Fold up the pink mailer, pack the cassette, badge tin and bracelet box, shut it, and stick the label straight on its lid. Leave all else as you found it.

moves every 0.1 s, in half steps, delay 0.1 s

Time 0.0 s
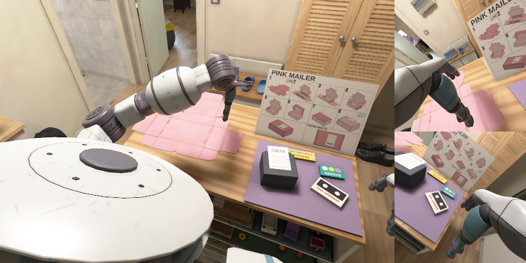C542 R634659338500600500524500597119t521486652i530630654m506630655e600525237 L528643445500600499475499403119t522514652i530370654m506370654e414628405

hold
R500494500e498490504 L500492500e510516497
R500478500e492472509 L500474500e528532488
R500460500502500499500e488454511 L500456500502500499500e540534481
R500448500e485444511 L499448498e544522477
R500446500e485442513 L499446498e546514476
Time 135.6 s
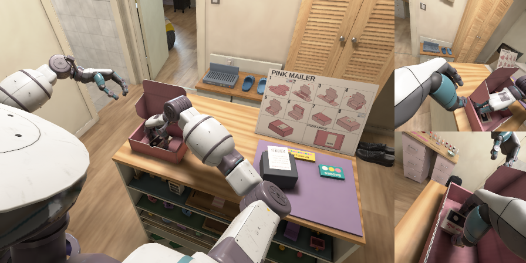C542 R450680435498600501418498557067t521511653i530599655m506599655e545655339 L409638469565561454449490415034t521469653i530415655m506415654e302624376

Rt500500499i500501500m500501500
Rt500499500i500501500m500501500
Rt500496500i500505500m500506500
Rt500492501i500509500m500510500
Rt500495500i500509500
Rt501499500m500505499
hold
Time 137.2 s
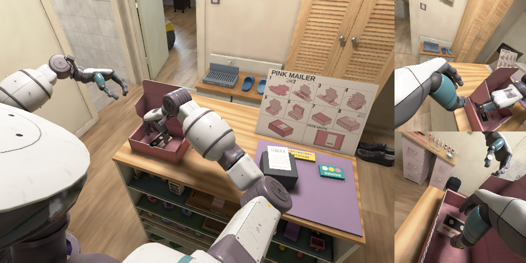C542 R449667434498600501418498557077t522510653i530607655m506608654e546649343 L409638469565561454449490415034t521469653i530415655m506415654e302624376

R515420470t500499500
R534436446
R550454428
R561468416
R575478421
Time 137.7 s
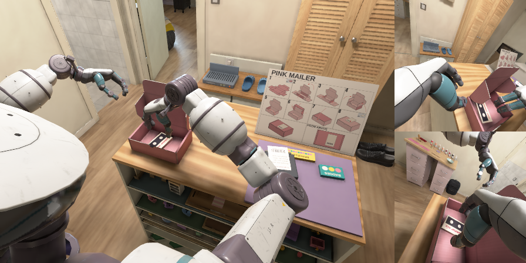C542 R459651419498600502418498558077t522510653i530607655m506607654e558645336 L409638469565561454449490415034t521469653i530415655m506415654e302624376

R586484432
R594488441
R598490446e569488423
R602488448
R602488452497502500500
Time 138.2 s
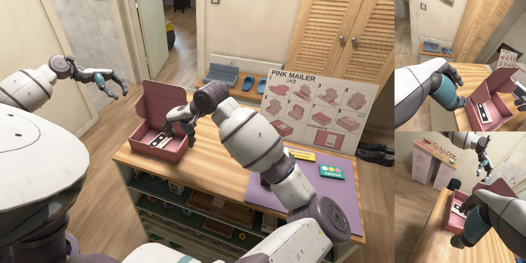C542 R484647403498600502418497557077t522510653i530607655m506607654e576643315 L409638469565561454449491415034t521469653i530415655m506415654e302624376

R605496465497512500500
R610502482497522500500
R614502489498528501500
R613502492500530500500
R612502493499530498500
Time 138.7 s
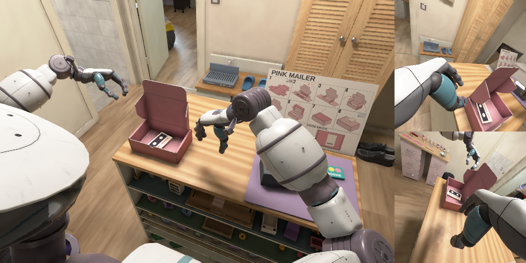C542 R514646398498600502431497573077t522510653i530607655m506607654e589640293 L409638469565561454449490415034t521469653i530415655m506415654e302624376

R611502492499528498500
R612500491500528500500e530476425
R612502491500528500500e527472428
R612500491500528497500
R609500490500530497500
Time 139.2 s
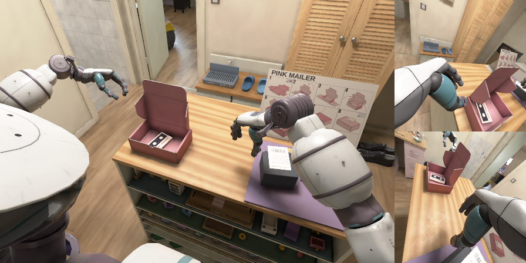C542 R544646395498600502453497588077t522510653i530607655m506607654e596634274 L409637469565561454449491415034t521469653i530415655m506415654e302623376

R609502490499530498500
R611502492500528500500
R611502492502528499500
R612502491500530497500
R611500492500530497500
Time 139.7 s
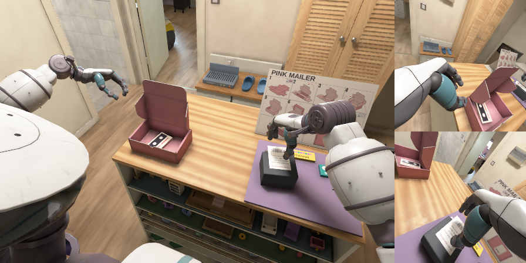C542 R574647393499600502479498598077t522510653i530607655m506607654e599629261 L409638469565561454449490415034t521469653i530415655m506415654e302624376

R611500492500528500500e508478468
R609502490500528500500e508478471
R612500491500528497500
R612498491500528497500
R611502492502530499500
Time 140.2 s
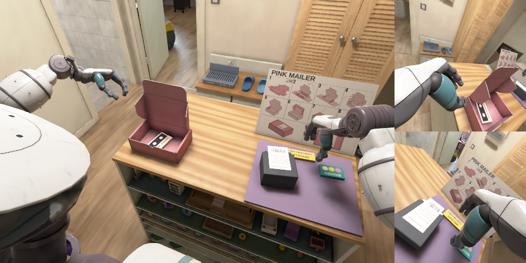C542 R605647390499600502505498600077t522510653i530607655m506607654e601624254 L409638469565561454449490415034t521469653i530415655m506415654e302624376

R606510493502530499500
R596522493500528497500
R562550495500516497500
R524572499
R506554501
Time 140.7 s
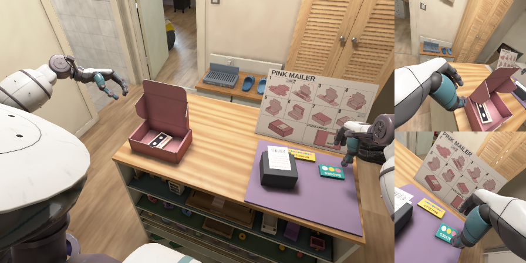C542 R625657389500600502523498597077t522510653i530607655m506607654e600626252 L409638469565561454449490415034t521469653i530415655m506415654e302624376

hold
hold
R497500500
hold
hold
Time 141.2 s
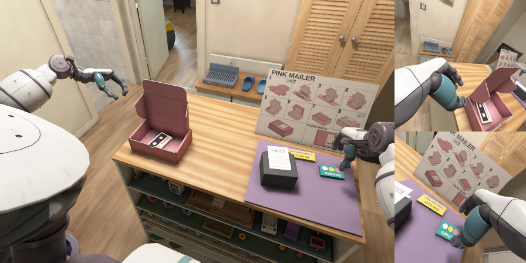C542 R625659389501600503523497597077t522510653i530607655m506607654e600626252 L409638469565561454449490415034t521469653i530415655m506415654e302624376

R498524497498502501500e499498493
R496546495
R496556495
R498554497
R499552498
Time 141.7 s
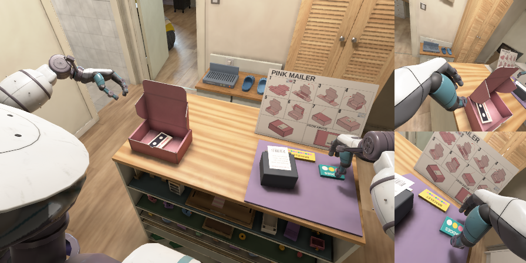C542 R624670388500600502524498597077t522510653i530607655m506607654e599628250 L409638469565561454449490415034t521469653i530415655m506415654e302624376

R499550498
R500540500
R500528500
R500514500
hold
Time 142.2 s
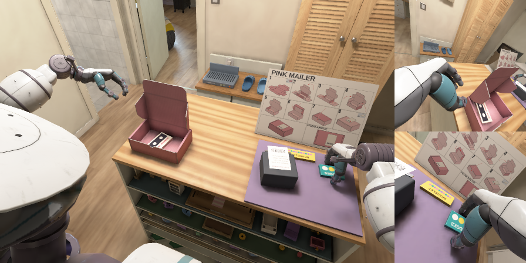C542 R624679388500600502524498597077t522510653i530607655m506607654e599631249 L409638469565561454449490415034t521469653i530415655m506415654e302624376

R500506500
hold
Rt500502500i500499500m500498500
R500502500502500499500t500505500i500495500m500495500
R500498500t500509500i500492500m500492500
Rt500512500i500490500m500490500
Rt500511500i500489500m500489500
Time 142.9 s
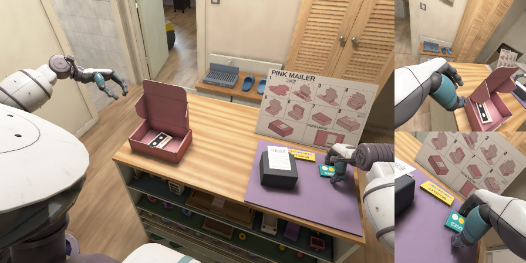C542 R624678388500600502524498597061t522518653i530599655m506599654e599631249 L409638469565561454449490415034t521469653i530415655m506415654e302624376

Rt500510500i500489500m500489500
Rt500509500i500495500m500495500
Rt500501500i500499500m500501500
Rt500507499i500496499m500500499
Rt501512497i500492498m500497498
Rm500496499
Rt501514498i500489498m500493499
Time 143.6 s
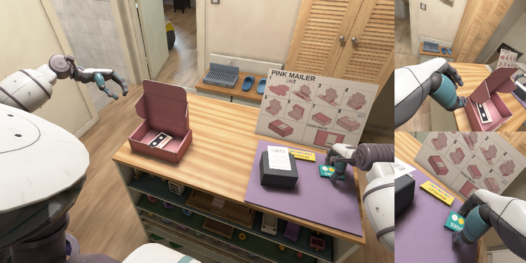C542 R624678388501600502524498597051t522522653i530593654m506594654e599631249 L409638469565561454449490415034t521469653i530415655m506415654e302624376

hold
R500496500m500494499
R500478500t501515498m500495499
R500454500
R500432500
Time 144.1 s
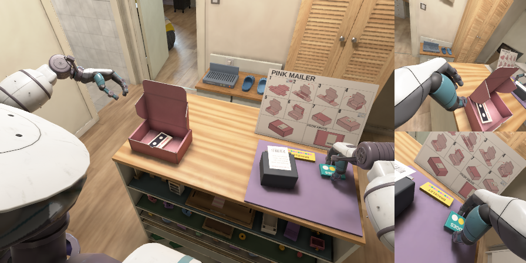C542 R624674388501600502524498597050t522522653i530592654m506592654e599629249 L409638469565561454449490415034t521469653i530415655m506415654e302624376

R499424498
R499448498
hold
hold
R501502502
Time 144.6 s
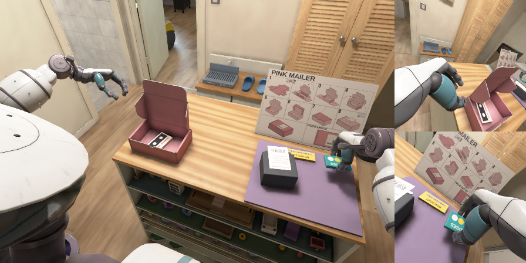C542 R624663388501600502524498597050t522522653i530592654m506592654e600627250 L409638469565561454449490415034t521469653i530415655m506415654e302624376

R500492500
R497454500e505482503
R490418500e507474509
R460420504500490500500e505480509
R427448507500478500500
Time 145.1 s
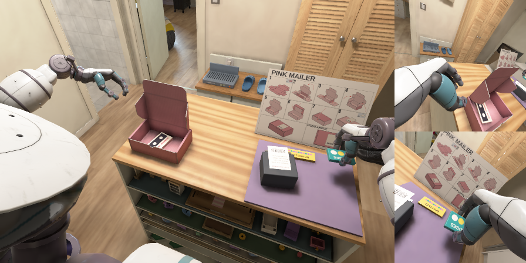C542 R620650388501600502522497598050t522522653i530592654m506592654e601623251 L409637469565561454448490415034t521469653i530415655m506415654e302624376

R405476509500472500500
R395492509498468501500
R392500509498468501500
R392498509498468501500
R391500507500468503500
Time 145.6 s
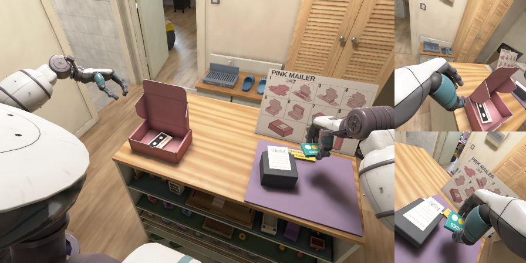C542 R593647390501600502494498600050t522522653i530592654m506592654e600625254 L409638469565561454448490415034t521469653i530415655m506415654e302624376

R391500510500468503500e497512525
R392500509498468501500
R392500509500468500500
R391500510500468503500
R392500509500468503500
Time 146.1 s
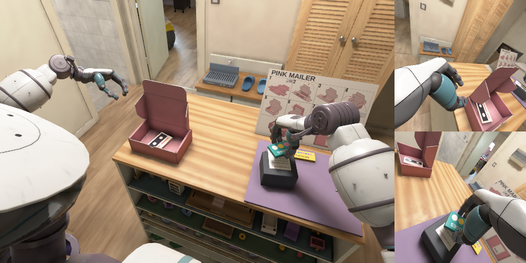C542 R564647392500600502465498594050t522522653i530592654m506592654e599630263 L409638469565561454448490415034t521469653i530415655m506415654e302624376

R392500509498468501500
R392500509498468501500
R392498509501468502500
R392498509501468502500e481518560
R392498509498470501500e479516567
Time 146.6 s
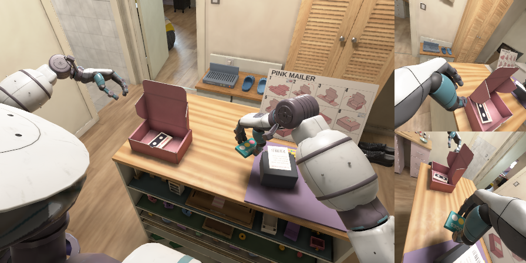C542 R535647394499600502438498579050t522522653i530592654m506592654e595636279 L409638469565561454448490415034t521469653i530415655m506415654e302624376

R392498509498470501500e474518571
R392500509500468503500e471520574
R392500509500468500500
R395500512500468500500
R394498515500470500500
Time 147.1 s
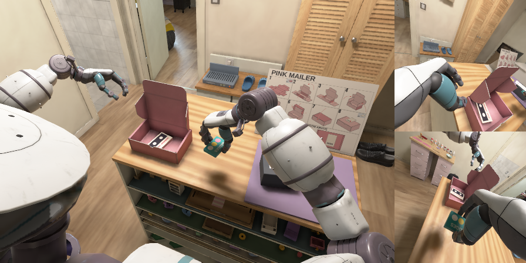C542 R505646396499600501418498557050t522522653i530592654m506592654e586640300 L409638469565561454448490415034t521469653i530415655m506415654e302624376

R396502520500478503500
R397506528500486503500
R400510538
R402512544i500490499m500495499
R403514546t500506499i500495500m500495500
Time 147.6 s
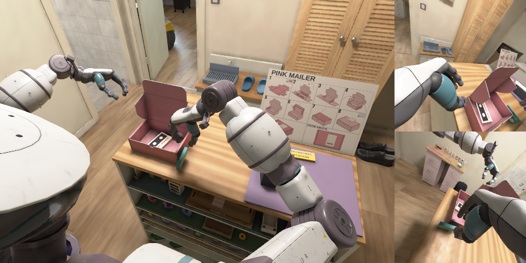C542 R478648405498600500412498547029t523536651i530582653m506588653e572644321 L409638469565561454448490415034t521469653i530415655m506415654e302624376

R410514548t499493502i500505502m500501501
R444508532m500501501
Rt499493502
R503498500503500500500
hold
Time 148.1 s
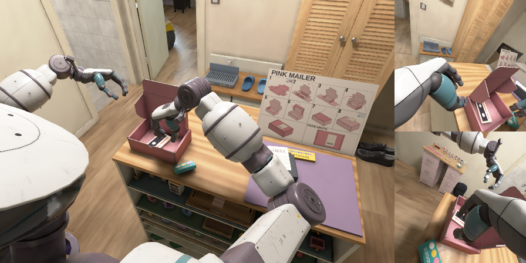C542 R465650411498600501412498547037t521529653i530587655m506587654e563645331 L409638469565561454448490415034t521469653i530415655m506415654e302624376

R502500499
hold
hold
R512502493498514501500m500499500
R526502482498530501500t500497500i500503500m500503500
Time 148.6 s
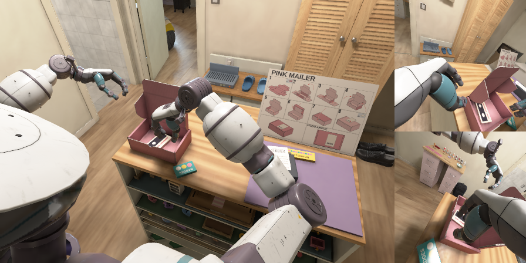C542 R466650411498600501414498551037t521529653i530587655m506587654e564646329 L409638469565561454449490415034t521469653i530415655m506415654e302624376

R533502477500536503500t500493500i500507500m500507500
R533502477498536504500t500490500i500510500m500510500
R530506479497536502500t500489500i500511500m500510500
R528506481498536501500t500489500i500510500m500510500
R530504479498536501500
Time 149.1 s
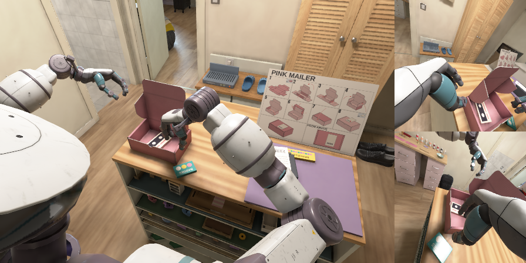C542 R475651405496600500436497577064t521516653i530600655m506600654e571648319 L409638469565561454449490415034t521469653i530415655m506415654e302624376

R530504476497536502500
R531504478497534502500
R530504479498534501500
R526508482498536501500
R522516483498534501500
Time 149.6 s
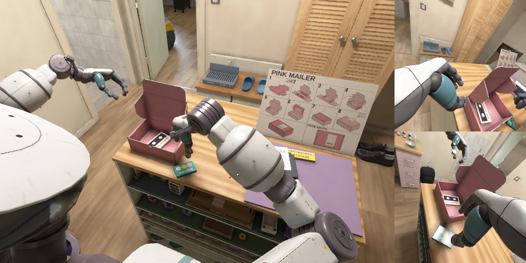C542 R482653399493600500465497594071t521512653i530603655m506604654e576650310 L409638469565561454449490415034t521469653i530415655m506415654e302624376

R517534489498520501500
R509548493
R505534496
R502512499
hold
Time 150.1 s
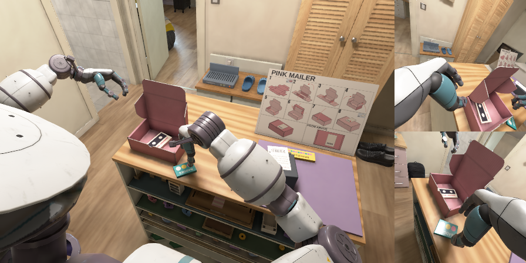C542 R485660398492600500474498596071t521512653i530603655m506604654e576654304 L409638469565561454449490415034t521469653i530415655m506415654e302624376

hold
R500526500
R503550500
R503560500e502520473
R503556500
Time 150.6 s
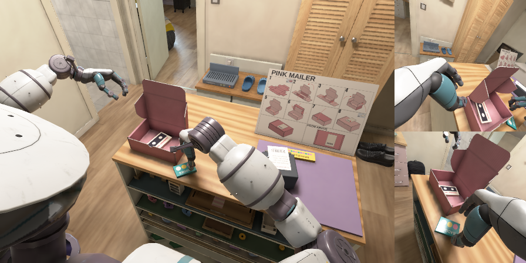C542 R485668398493600500474498596071t521512653i530603655m506604654e576657301 L409638469565561454449490415034t521469653i530415655m506415654e302624376

R500556500
R500552500
R500540500
R500530500
R500518500
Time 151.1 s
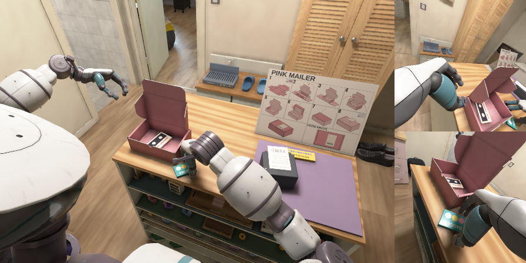C542 R485681398492600500473498596071t521512653i530603655m506604654e575662296 L409638469565561454449490415034t521469653i530415655m506415654e302624376

hold
hold
hold
R500502500t500505500i500497500m500497500
R500498500t500509500i500494500m500493500
Rt500512500i500491500m500490500
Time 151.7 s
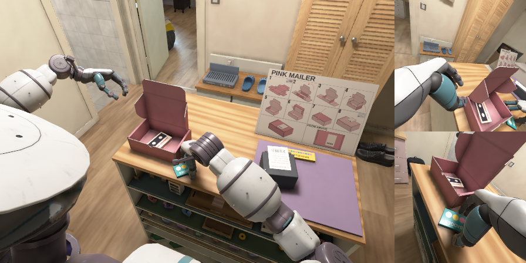C542 R485681398493600500473498596064t521516653i530600655m506601654e575662296 L409638469565561454449490415034t521469653i530415655m506415654e302624376

Rt500511500i500489500m500489500
Rt500510500i500489500m500489500
Rt500501500i500499500m500500499
Rt501510498i500496499m500499499
Rt501518496i500492497m500497498
Rt501518497i500490498m500495499
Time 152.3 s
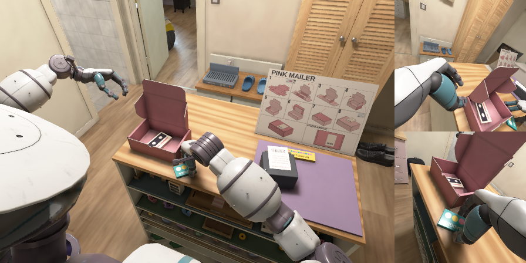C542 R485680398492600500473498596051t522523653i530593655m506595654e575662296 L409638469565561454449490415034t521469653i530415655m506415654e302624376

Rt501519497i500487498m500491499
hold
hold
R500482497
R501464494
R502448493
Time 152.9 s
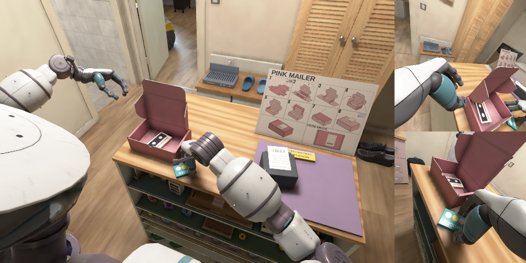C542 R485678397492600500474498596050t522523653i530592655m506594655e576661297 L409638469565561454449490415034t521469653i530415655m506415654e302624376

R502440493
R502432496
R502436496
R500460497e506476518
hold
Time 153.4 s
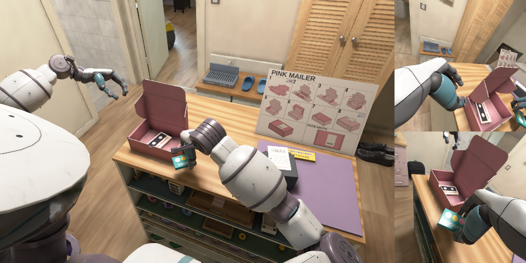C542 R486662396493600501474498596050t522523653i530592655m506594655e578654302 L409638469565561454449490415034t521469653i530415655m506415654e302624376

R500500500
hold
R498496501500498500500
R489480511500484500500
R479462522500470500500
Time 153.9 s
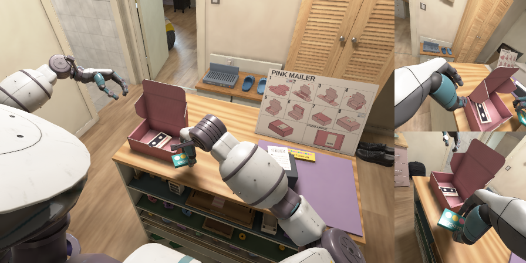C542 R485660396493600500469498595050t522523653i530592655m506594655e578653304 L409638469565561454449490415034t521469653i530415655m506415654e302624376

R471458528500462500500
R466466532500462500500
R454476542500462500500
R441486551500462500500
R431494557498462501500
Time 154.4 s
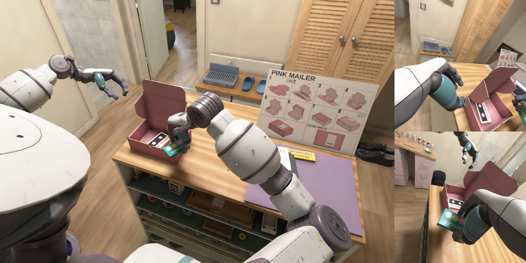C542 R474652407494600497437498578050t522523653i530592655m506594655e570648320 L409638469565561454448490415034t521469653i530415655m506415654e302624376

R430498560498462501500
R434502562501464502500
R440504565501468502500t500520496m500493498
R449510571501482502500
R455514576
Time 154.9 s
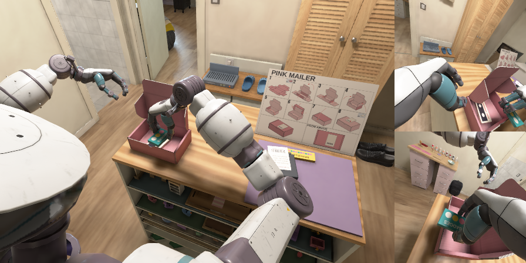C542 R457653424494600495417498556050t521523653i530592655m506594655e553645340 L409638469565561454448490415034t521469653i530415655m506415654e302624376

R461520577
R466520573
R482512548
hold
hold
